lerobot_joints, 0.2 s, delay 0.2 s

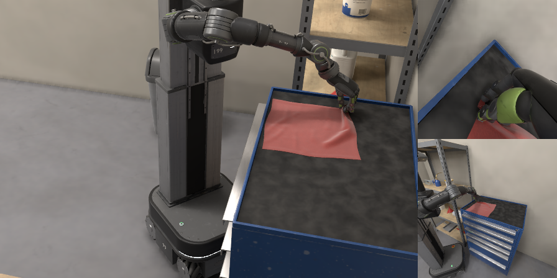R joints 116 2 61 77 -74 -37 26, 520 198 977, 1 0 -100, 69 72 1, 5, tips 16 44 113, 25 72 114, 6 57 115, -11 55 111, -28 74 99. Torso joints 774. Camera 1634 -1031 1976, -68 44 -58, 53 85 2
{"j1.pos": 115.6, "j2.pos": 1.9, "j3.pos": 61.3, "j4.pos": 76.5, "j5.pos": -73.7, "j6.pos": -37.1, "j7.pos": 26.3, "grip.pos": 6, "thumb_x.pos": 16.1, "thumb_y.pos": 43.6, "thumb_z.pos": 113.4, "index_x.pos": 24.6, "index_y.pos": 72.2, "index_z.pos": 113.9, "middle_x.pos": 6.3, "middle_y.pos": 57.2, "middle_z.pos": 115.0, "ring_x.pos": -11.3, "ring_y.pos": 55.4, "ring_z.pos": 110.7, "little_x.pos": -28.3, "little_y.pos": 73.7, "little_z.pos": 99.2, "t1.pos": 773.7}

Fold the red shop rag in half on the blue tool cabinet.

{"j1.pos": 116.4, "j2.pos": 2.6, "j3.pos": 61.6, "j4.pos": 77.5, "j5.pos": -73.2, "j6.pos": -37.7, "j7.pos": 26.3, "grip.pos": 0, "thumb_x.pos": 18.2, "thumb_y.pos": 58.3, "thumb_z.pos": 108.2, "index_x.pos": 24.6, "index_y.pos": 66.3, "index_z.pos": 113.7, "middle_x.pos": 6.3, "middle_y.pos": 51.9, "middle_z.pos": 112.9, "ring_x.pos": -11.3, "ring_y.pos": 57.8, "ring_z.pos": 111.7, "little_x.pos": -28.2, "little_y.pos": 73.6, "little_z.pos": 99.3, "t1.pos": 773.6}
